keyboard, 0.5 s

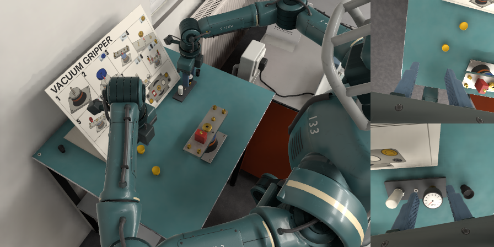R 21 852 783, 0 100 0, 36 0 93, 46. L -106 671 385, 0 100 0, 52 0 85, 44. Base. Camera 892, 1 82 57, 100 -1 0

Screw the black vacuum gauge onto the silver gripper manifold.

R> x10
